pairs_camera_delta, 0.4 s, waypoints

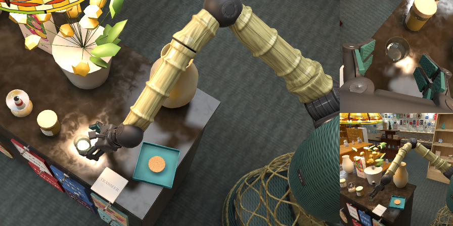R -279 103 1504, -66 16 74, 25 -88 41, 90. Camera 1541, 7 -41 -91

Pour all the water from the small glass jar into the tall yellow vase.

position x=-19 y=+9 z=+32
